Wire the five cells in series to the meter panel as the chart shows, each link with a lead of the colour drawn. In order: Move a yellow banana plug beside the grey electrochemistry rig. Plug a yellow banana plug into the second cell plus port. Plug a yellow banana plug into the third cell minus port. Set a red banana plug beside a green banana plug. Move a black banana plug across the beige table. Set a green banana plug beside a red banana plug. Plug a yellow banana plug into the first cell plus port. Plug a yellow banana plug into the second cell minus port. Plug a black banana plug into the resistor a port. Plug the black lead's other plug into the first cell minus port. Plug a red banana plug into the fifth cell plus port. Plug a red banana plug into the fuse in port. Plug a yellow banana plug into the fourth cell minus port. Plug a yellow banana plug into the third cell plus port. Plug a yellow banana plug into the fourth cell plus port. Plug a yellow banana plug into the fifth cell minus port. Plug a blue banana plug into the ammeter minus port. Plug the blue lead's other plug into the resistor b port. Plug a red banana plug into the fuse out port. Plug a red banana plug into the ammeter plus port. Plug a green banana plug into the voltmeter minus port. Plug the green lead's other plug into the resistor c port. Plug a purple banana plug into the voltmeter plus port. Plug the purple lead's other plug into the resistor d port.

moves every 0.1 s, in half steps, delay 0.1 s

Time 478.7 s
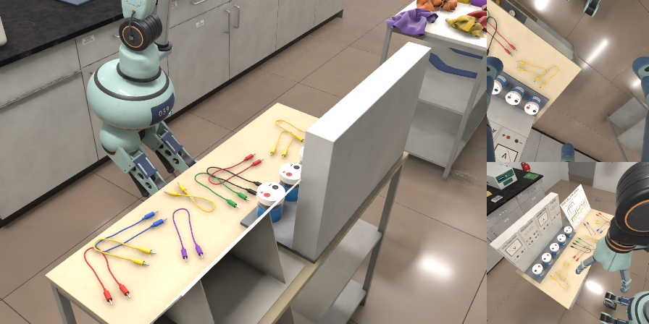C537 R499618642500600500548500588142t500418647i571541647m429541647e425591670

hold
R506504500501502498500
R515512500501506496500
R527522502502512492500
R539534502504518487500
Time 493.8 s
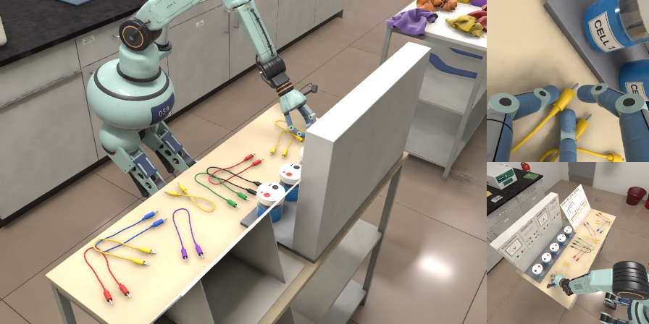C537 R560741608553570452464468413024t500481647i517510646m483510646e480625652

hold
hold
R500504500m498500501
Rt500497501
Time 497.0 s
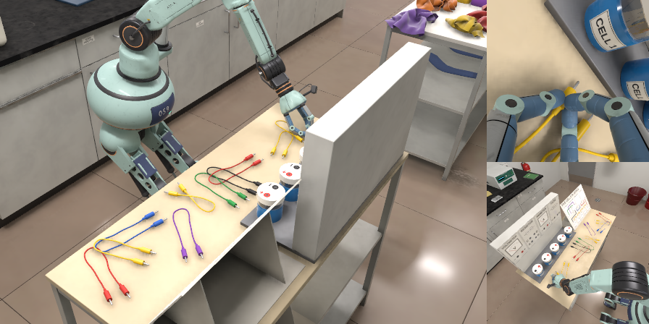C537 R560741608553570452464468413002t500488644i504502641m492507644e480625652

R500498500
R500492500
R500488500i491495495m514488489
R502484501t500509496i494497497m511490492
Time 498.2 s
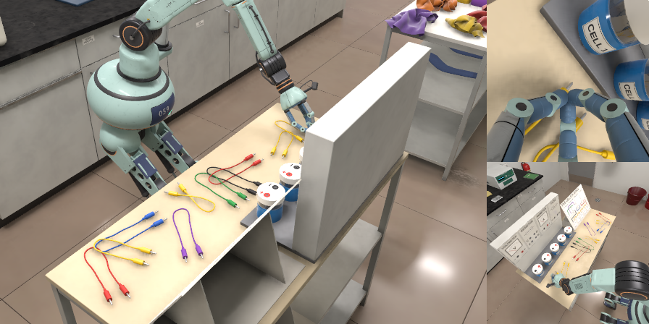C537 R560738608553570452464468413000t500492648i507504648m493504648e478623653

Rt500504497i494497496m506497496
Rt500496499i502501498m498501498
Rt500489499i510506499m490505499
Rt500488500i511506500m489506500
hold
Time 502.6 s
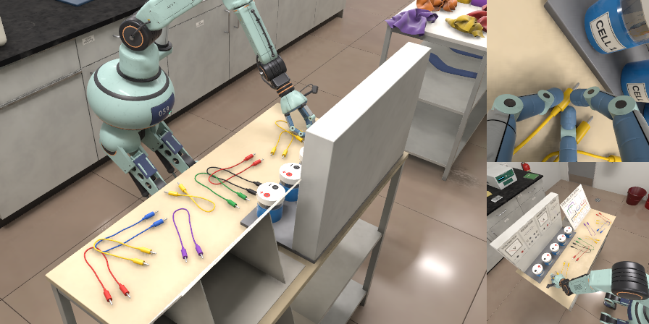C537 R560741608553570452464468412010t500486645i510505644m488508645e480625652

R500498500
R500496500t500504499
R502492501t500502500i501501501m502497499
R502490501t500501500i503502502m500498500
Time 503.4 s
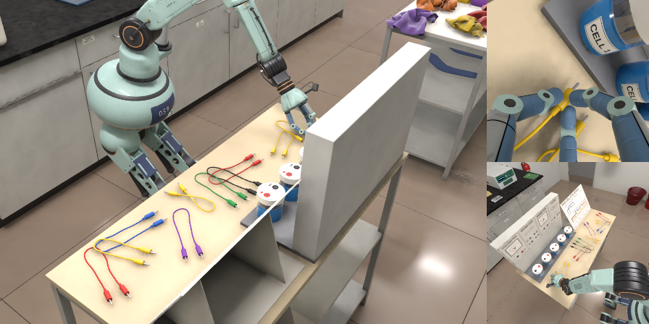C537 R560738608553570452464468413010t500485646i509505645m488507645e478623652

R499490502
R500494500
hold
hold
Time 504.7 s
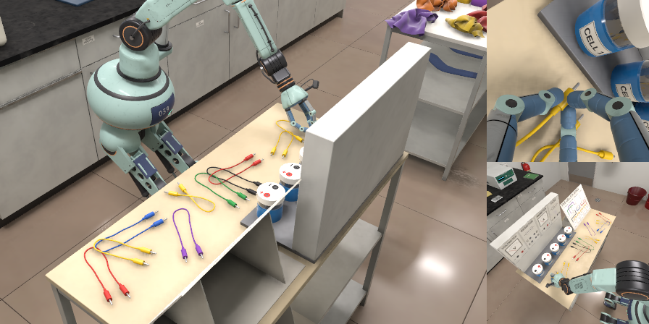C537 R560737608553570452464468413007t500486646i507504644m488507646e478622653

Rt500505498i498499499m506494497
Ri497498499
Rt500506498
Rm506494496
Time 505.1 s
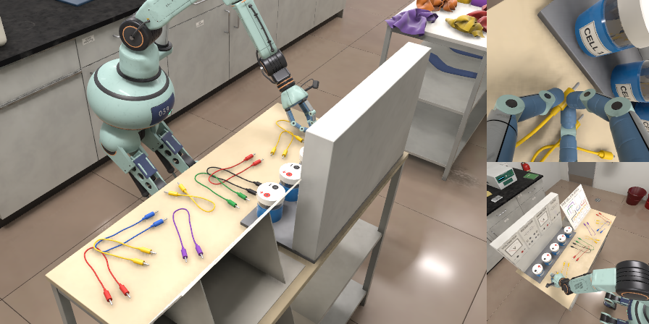C537 R560737608553570452464468413005t500486646i505503643m489507646e478622653

Rt500506497
Rt500508496i497498498m508492494
Rt500509495i496498497m510491493
Rt500510495i495497497m511490493
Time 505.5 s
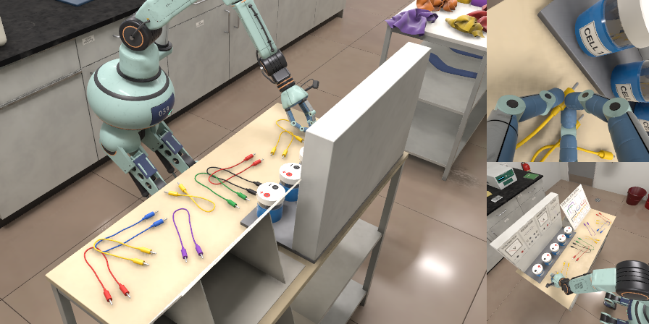C537 R560737608553570452464468413004t500487646i504502643m489507645e478622653

hold
Ri496498498m510490493
Ri497499498
hold
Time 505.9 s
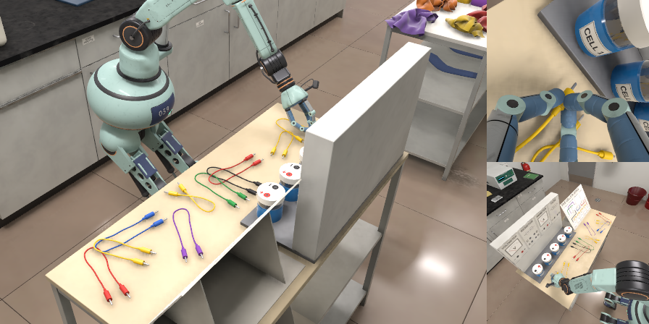C537 R560737608553570452464468413003t500487646i503502642m490507645e478622653

hold
hold
hold
Ri498499499m510489493
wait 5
Ri498500500m509488492
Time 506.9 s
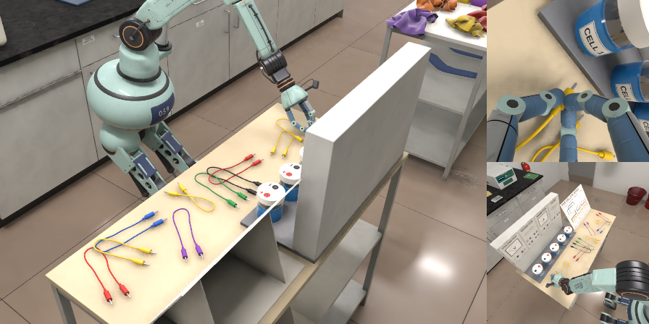C537 R560737608553570452464468413003t500487646i503502642m490507645e478622653

hold
hold
hold
hold
hold
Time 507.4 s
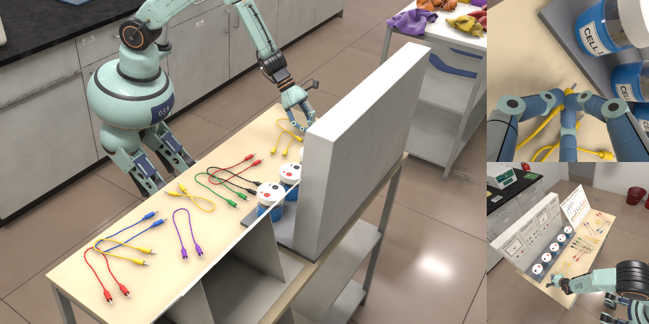C537 R560737608553570452464468413003t500487646i503502642m490507645e478622653

hold
hold
Rt500510495i500501500m509487493
hold
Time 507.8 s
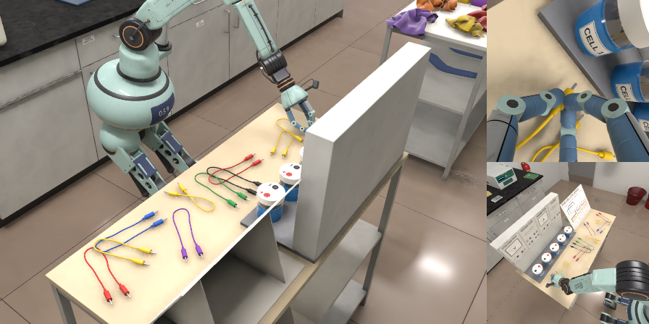C537 R560737608553570452464468413003t500487646i503502642m490506645e478622653

R500498500
R501496498505502497500i497498497m509489493
R501492498510506495500t500507497i500500499m505493496
R499486496516512490500
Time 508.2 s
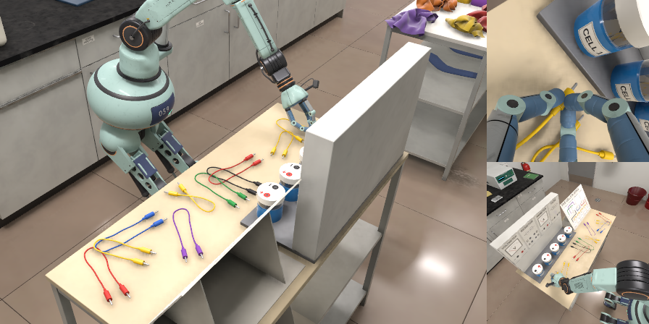C537 R560736608553571454461472412003t500487646i503502642m489507645e477622652

R498480493521516487500t500509495i499499499m508491494
R496478493524518489500t500507497i501500501m506492496
R495480494524518489500
R497480495525518487500
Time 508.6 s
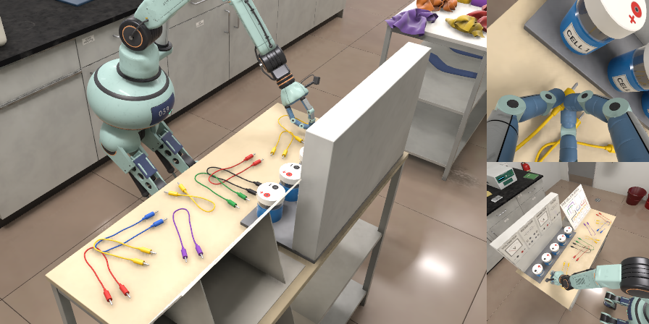C537 R560732607554574459449490415004t500487646i504502642m489507646e474619651

R498480493527518487500
R498480493527518487500
R500480492527518487500
R502480494526518489500
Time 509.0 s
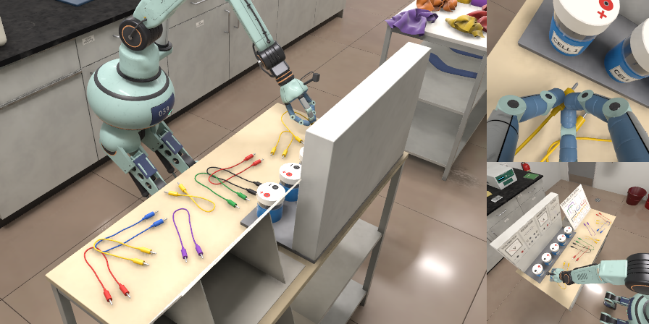C537 R560727605556576466437512423004t500487646i504502642m489507646e470616650

R502482492526520489500
R502480492526520489500
R502478492526518491500
R504476493528518490500
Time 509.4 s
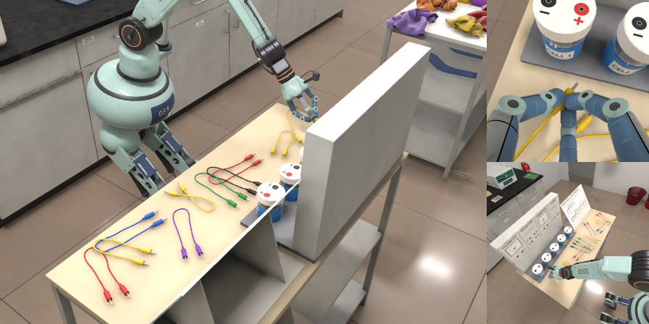C537 R560723604558577473429531437004t500487646i504502642m489507646e468614649

R504478493528520492500
R504478495528520492500
R504480495527520494500
R506480494527518494500
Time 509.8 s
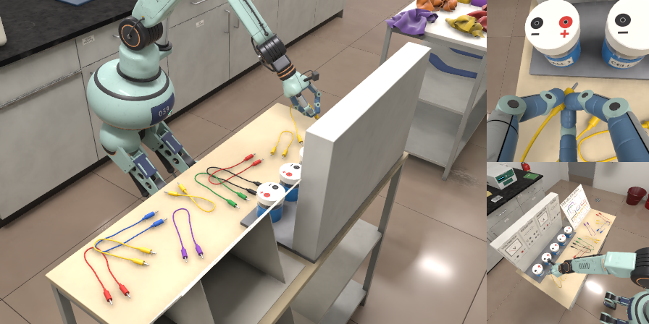C537 R561718603559578480423547456004t500487646i504502642m489507646e466613648

R507478490527518494500
R510474488527520494500
R512472489527520494500
R512474489529520494500
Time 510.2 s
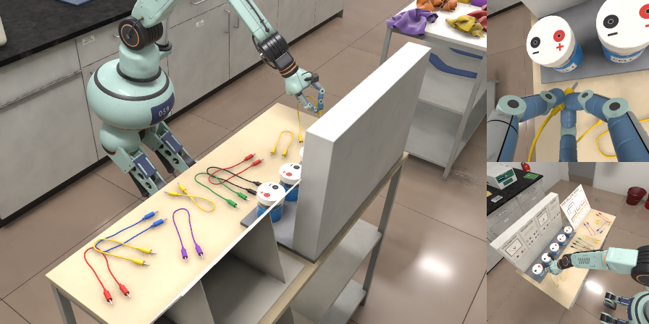C537 R563713601561579488421557479004t500487646i504502642m489507646e465613646

R512476487529520494500
R514478488528520496500
R516482488528518496500
R516486488528518498500
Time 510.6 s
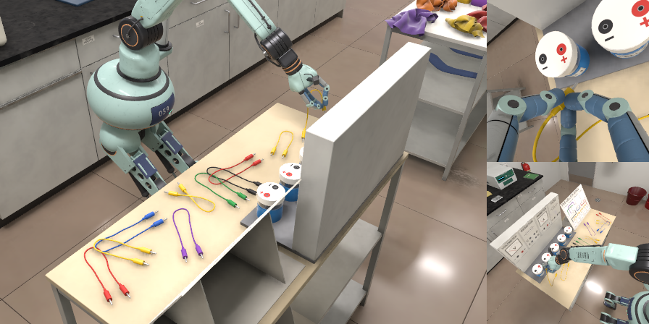C537 R566708599562578496422562503004t500488646i504502642m489507646e465615643

R515490486527520500500
R517494486529520501500
R518496489529518501500
R519498487529518502500
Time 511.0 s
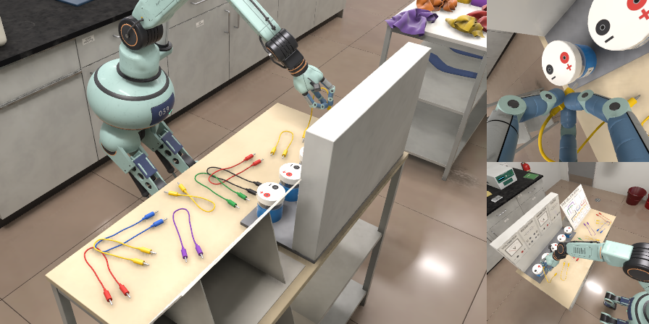C537 R570707596562579504424558528004t500488646i504502642m489507646e467619639

R519500487529518502500
R521502487529518502500
R522500488528520504500
R525500487528520504500
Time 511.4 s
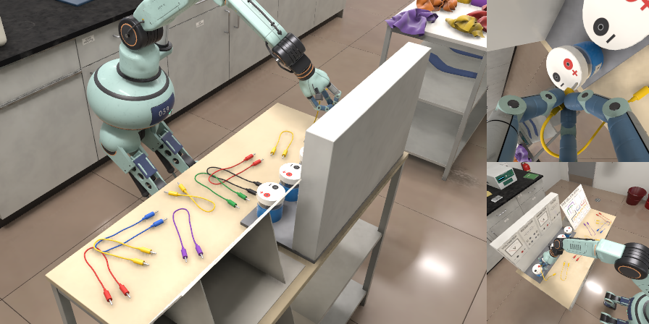C537 R574707594561579512428548550004t500488646i504502642m489507646e471625635

R526500485528518504500
R526500483525518506500
R524500484522516505500
R518500489518512503500
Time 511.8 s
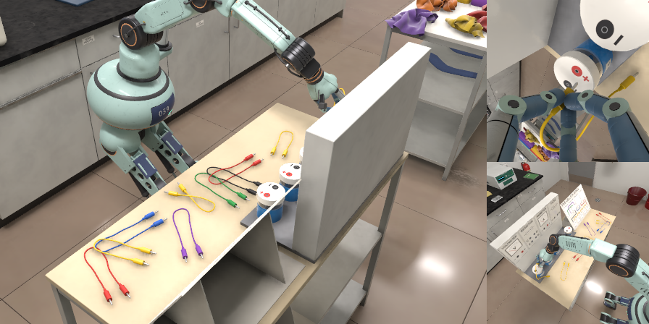C537 R579707590559578519434534567003t500488646i504502642m489507646e476635630

R510500495510506501500
R505500497504504499500
hold
R500500500500500500500t500505498i498499500m507496497
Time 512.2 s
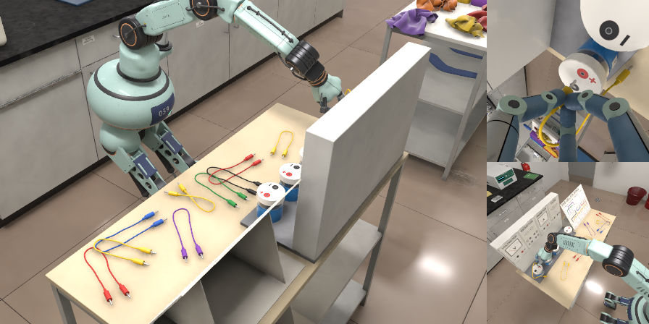C537 R581707590560578521436530571000t500490645i505503643m491502644e477637629

Rt500504498i496498498m507499497
Rt500501502i502501504m501503503
Ri501500503m501502502
Rt500502501m502501502
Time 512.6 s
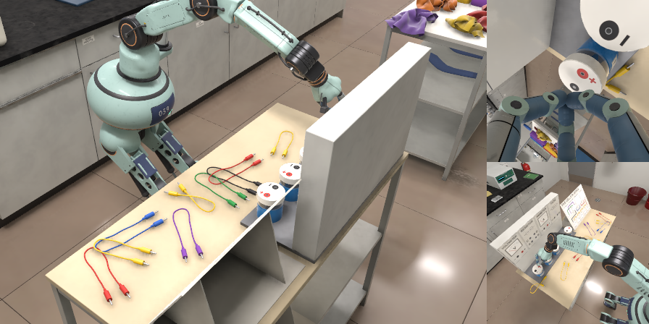C537 R581707590559578521436530571001t500491647i506504646m491504646e477638629

Rt500505500i497498500m504498500
Rt500504500i499499500m503499500
Rt500505498i495496497m506497497
Rt500511494i486492492m514493492
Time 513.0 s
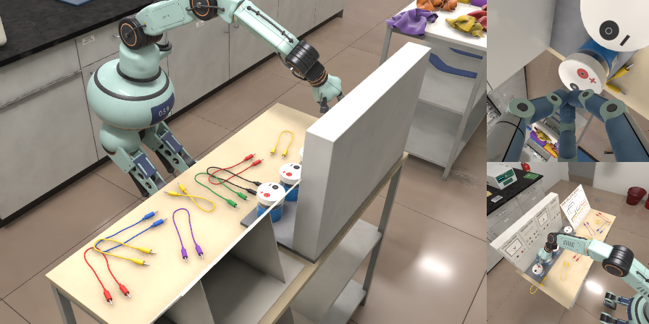C537 R581707590560578521436530571000t500492648i506504647m493504648e477638629

R498498499498498499500t500516490i480488486m520489486
R500500500500500500500t500517490i479488485m520488485
Rm520489486
Rt500516491i480488486
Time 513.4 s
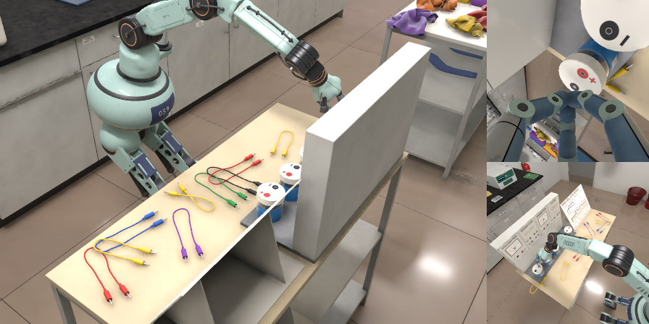C537 R581707590559578521436530571000t500494647i505504647m494503647e477638629

hold
hold
hold
hold
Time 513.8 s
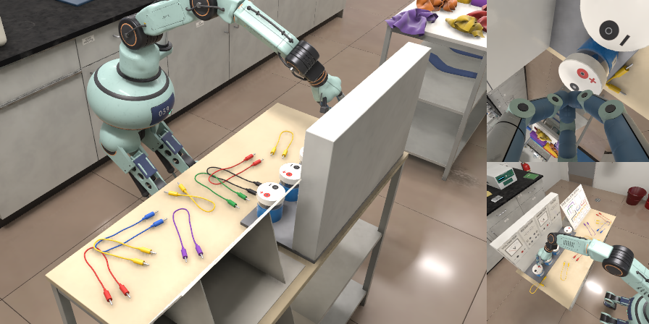C537 R581707590560578521436530571000t500494647i505504647m494503647e477638629

B501500500
B502499500
B503499500
B504498500
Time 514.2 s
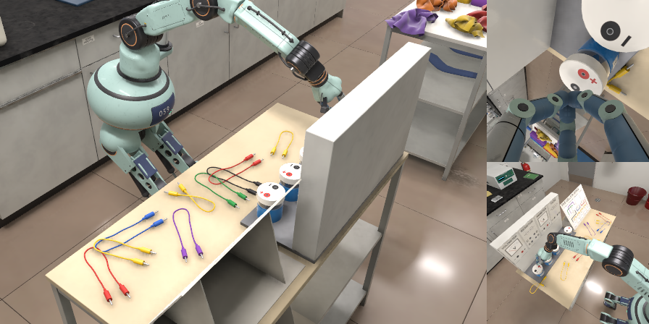C537 R581707589560578521436530571000t500494647i505504647m494503647e477637628

B506498500
B507498500
B508498500
B508497500
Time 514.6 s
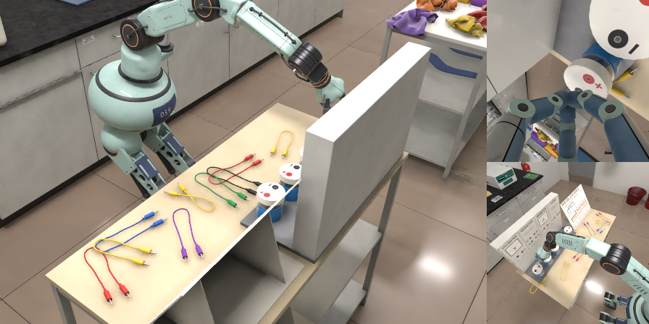C537 R583707587559578521436530571000t500494647i505504647m494503647e479637626

B508497500
B509497500
B510496500
B510496500
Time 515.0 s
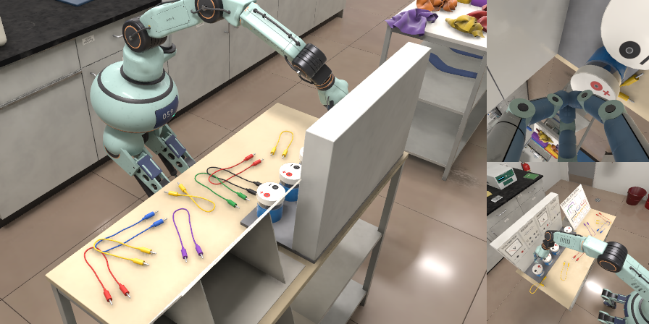C537 R586707584559578521436530571000t500494647i505504647m494503647e482637623

B510497500
B510497500
B510497500
B509497499
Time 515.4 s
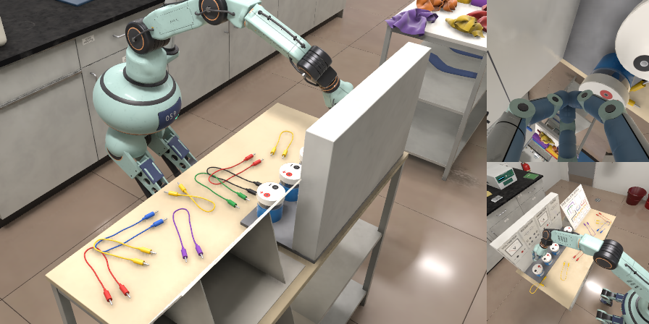C537 R589707581559578521436530571000t500494647i505504647m494503647e485638620

B509497499
B508497500
B507497500
B506498500
